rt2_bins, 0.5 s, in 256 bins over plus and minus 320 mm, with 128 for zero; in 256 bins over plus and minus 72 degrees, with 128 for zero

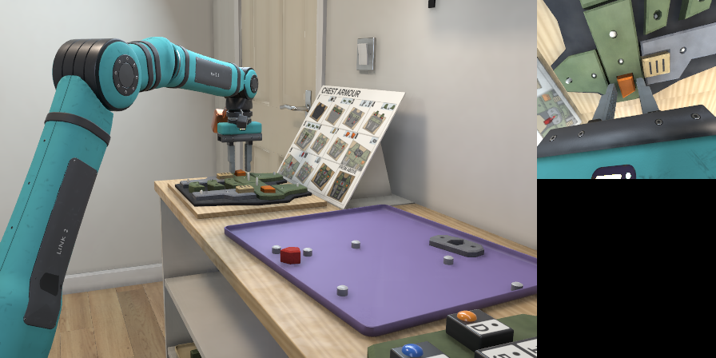R 503 730 54, 0 0 -100, -98 -22 0, 33. Base. Camera 372 -739 333, 14 97 -21, 99 -14 0

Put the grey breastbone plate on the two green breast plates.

0 150 92 139 128 128 130 106 128 128 128
